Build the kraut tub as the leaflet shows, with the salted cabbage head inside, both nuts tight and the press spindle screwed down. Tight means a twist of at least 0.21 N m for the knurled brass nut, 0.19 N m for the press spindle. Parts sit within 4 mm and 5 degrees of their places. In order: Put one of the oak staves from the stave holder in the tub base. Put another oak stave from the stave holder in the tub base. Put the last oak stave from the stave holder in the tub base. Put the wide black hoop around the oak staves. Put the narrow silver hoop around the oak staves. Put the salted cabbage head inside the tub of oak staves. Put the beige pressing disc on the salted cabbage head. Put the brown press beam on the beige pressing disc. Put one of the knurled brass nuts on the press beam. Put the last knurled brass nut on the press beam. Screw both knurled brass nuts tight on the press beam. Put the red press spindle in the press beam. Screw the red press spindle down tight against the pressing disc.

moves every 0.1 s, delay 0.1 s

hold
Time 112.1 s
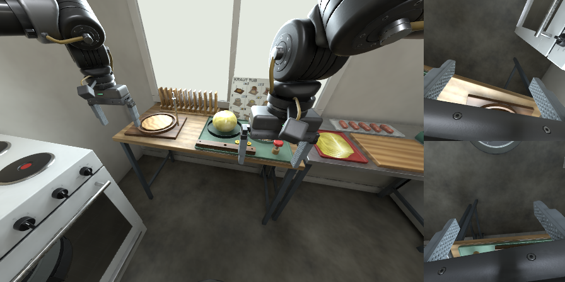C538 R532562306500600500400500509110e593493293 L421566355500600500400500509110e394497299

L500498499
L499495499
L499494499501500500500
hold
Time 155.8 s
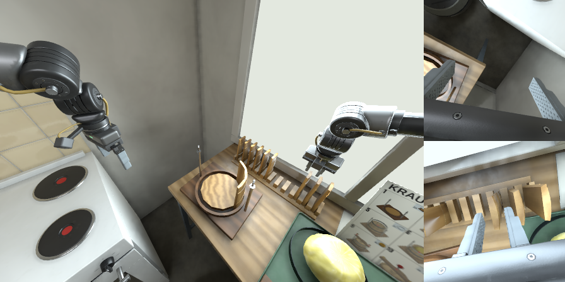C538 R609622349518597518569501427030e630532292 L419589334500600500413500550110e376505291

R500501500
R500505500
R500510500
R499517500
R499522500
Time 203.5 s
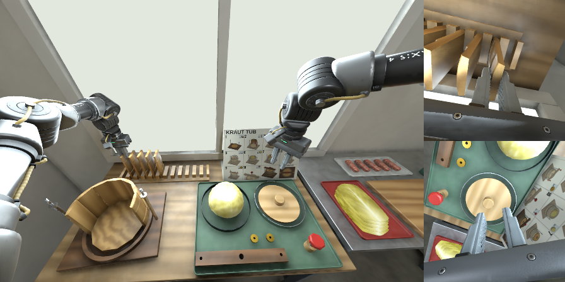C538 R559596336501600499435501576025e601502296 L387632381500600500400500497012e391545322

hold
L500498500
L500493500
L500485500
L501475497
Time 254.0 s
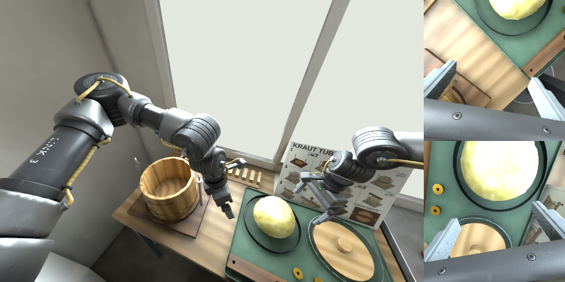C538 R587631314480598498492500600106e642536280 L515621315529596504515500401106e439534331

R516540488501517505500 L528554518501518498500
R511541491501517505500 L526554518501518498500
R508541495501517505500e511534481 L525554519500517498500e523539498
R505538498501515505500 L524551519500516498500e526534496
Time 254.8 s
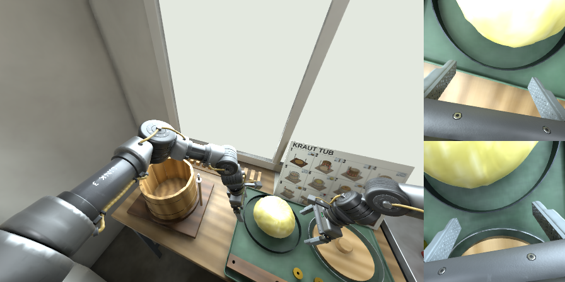C538 R594660309469595510533500595106e652561265 L537660328531594490468500405106e459565330

L500505503500501500500
L500501500500500500500
hold
hold
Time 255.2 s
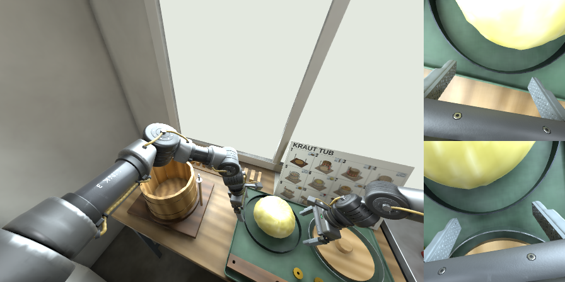C538 R594662309469594512534500594106e653562264 L538662329531594489466500406106e461568330

R499504500 L499503499
R499509499 L498508497
R499513498 L498512497
R500514498500499500500 L499513498
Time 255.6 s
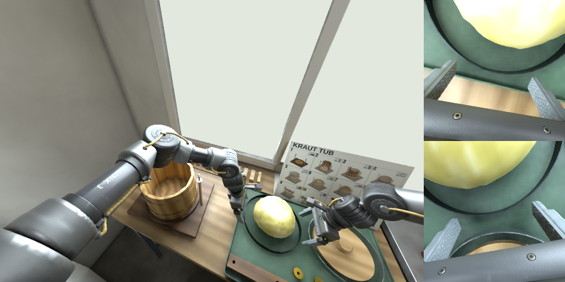C538 R594664309469594511534500594106e653563265 L537664328531594489466500406106e461569330

R500511499 L500510499
hold
R497501501 L502501499
R493499502 L506500498
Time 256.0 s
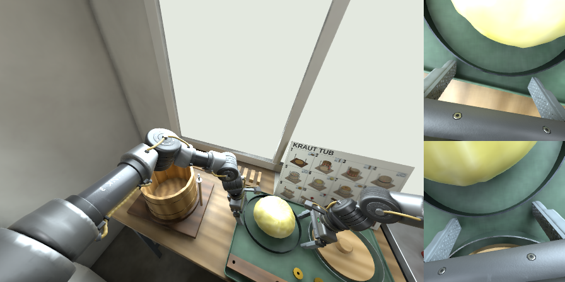C538 R594668308469594511533500594106e652565266 L537668328531594489466501406106e461572329

R490499503 L509499496
R489499504 L511499495
R488496505 L513496494499500499500
R488491506501498502500 L513490493
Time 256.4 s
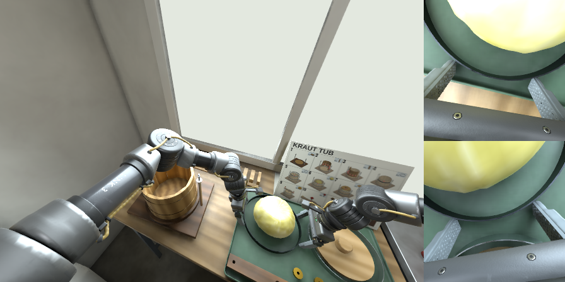C538 R593668308471595510534500594107e651565268 L538668328529595490467501406107e464572328

R488480508501497503500e499489504 L512479492499498496500
R488467508502495504500e501483500 L511468489499496496500
R485456511502494504500e501478501 L508457490499495495500
R481450513501493504500e499476505 L504450490498494495500
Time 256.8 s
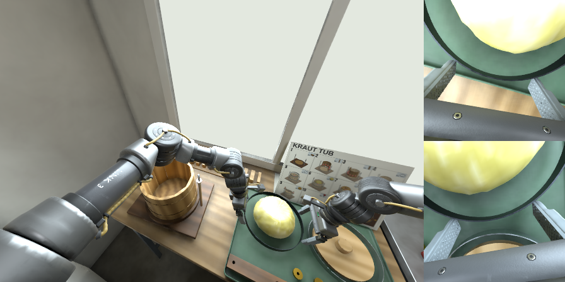C538 R593659310471595509530500595107e651561268 L538659327528596492471501404107e463567329

R475447516501492504500 L498446493498494495500
R469449518501492504500 L492447496498493495500
R463452519501492504500 L487450498498493495500
R458454521501492505500 L483453500499494495500
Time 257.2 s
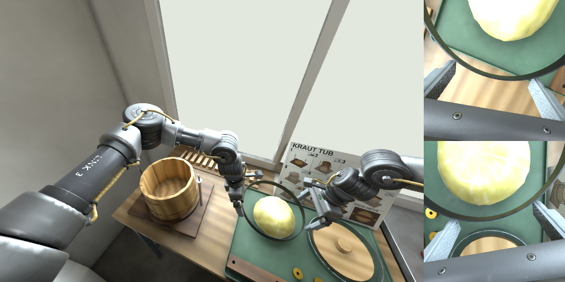C538 R587639315471596505520501598107e649551272 L530639327529596495481501402107e454553332

R456455521502492505500e479474526 L481455502499494495500
R455456521501492505500 L481455502499494494500
R454456521501492505500 L480455503499494494500
R452457521501492505500 L479456504499494495500
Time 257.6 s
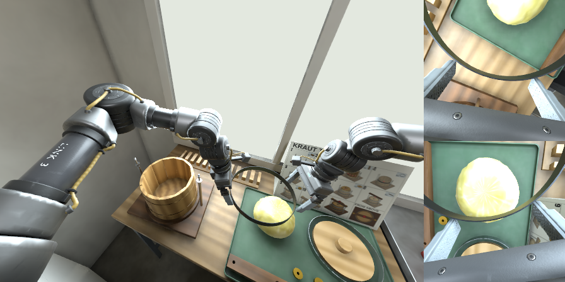C538 R574621323471596502509501600107e641539282 L516620329529596498492501400107e439540332

R450460522501492505500 L477460505499493495500
R447464523501491505500 L474464506499493494500
R443469524501491505500 L471469507499493494500e456484488
R440474525501491505500 L468473508500492495500
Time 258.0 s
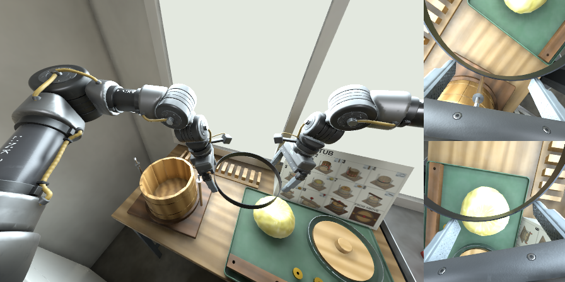C538 R558605333471596498499501600107e627528293 L500605332529596501502501400107e422530329

R438480525501491505500e453487528 L466478509500492495500
R437485526501491506500 L465483511500492495500
R436490526501491505500 L464489512500492495500
R434495526501491505500 L463494512500493495500
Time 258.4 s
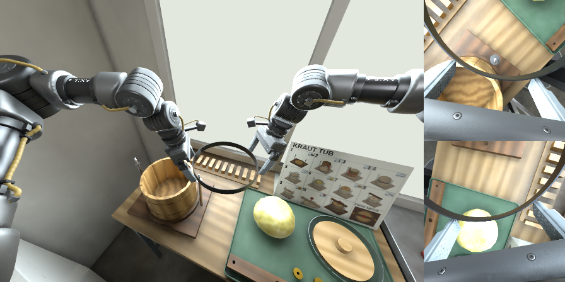C538 R538598344471596495487502599107e608521305 L481598336529596505515501401107e403525322

R434499525501491505500 L463499513501493495500
R434503524501492505500 L463503513501493495500
R439506520501493505500 L467505512501494495500
R445508516501494505500 L473505511501495495500e473510483
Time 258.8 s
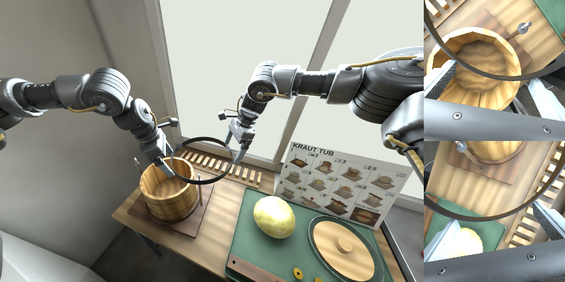C538 R516598355472596491475502597107e582521313 L460599340529595508526501403108e385528314

R456507512501495505500 L483504510501497496500
R467505506501496505500 L494502508501498496500
R477503501 L503500505
L509498503
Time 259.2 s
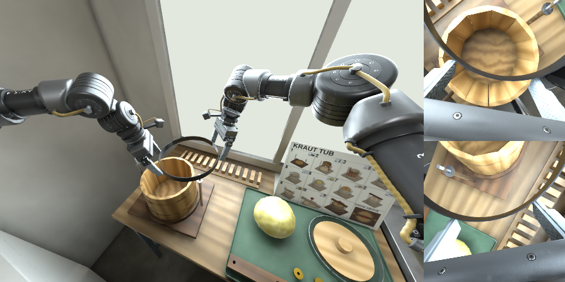C538 R505601361472595490470501595107e564524316 L450602343528595510531501405108e377531308

hold
hold
hold
B500500506
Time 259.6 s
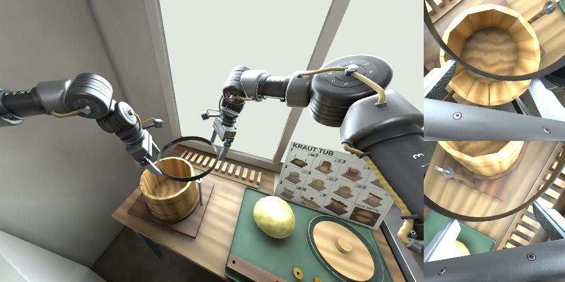C538 R504601361472595490470501595108e562525316 L449602343528595510531501405108e376531308

B500500521
L511497502 B500500539
R484499495 B500500551
R482499495 L507498501 B500500552
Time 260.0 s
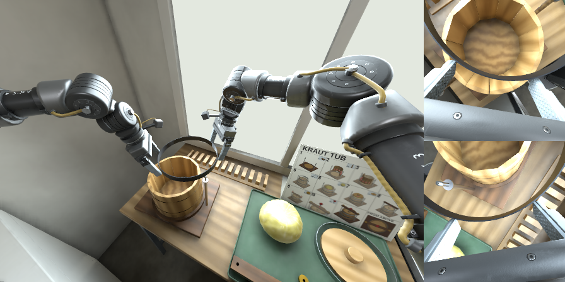C538 R504601361471595490470501595108e564525315 L449602343528596510531501405108e377531310

B500500540
L514497502 B500500522
R492500496
R493500496 L518496503
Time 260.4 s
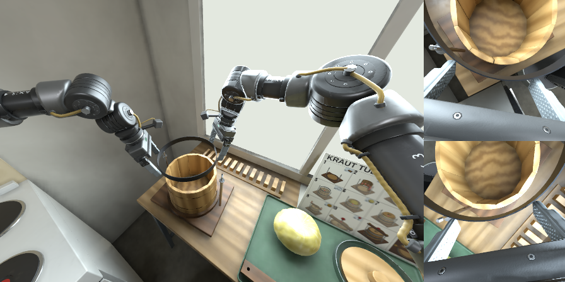C538 R504601361472596490470501595108e563525316 L449602343528595510532501405108e377531308

hold
hold
hold
hold
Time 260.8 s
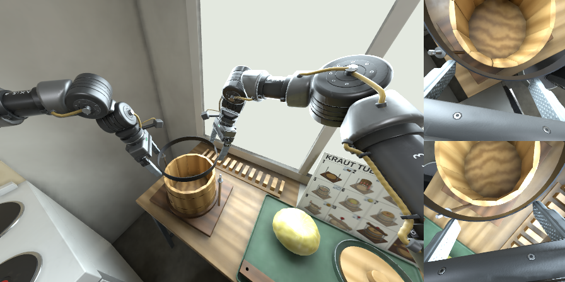C538 R504601361472595490470501595108e562525316 L449602343528596510531501405108e376531307

hold
hold
hold
hold
